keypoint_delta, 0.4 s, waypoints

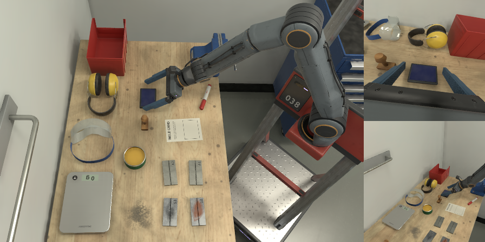R -68 1157 793, -77 64 -1, -1 0 100, 126. Camera 1193, 6 86 50, 100 -7 0

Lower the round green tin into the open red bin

R495432461503505513500499489
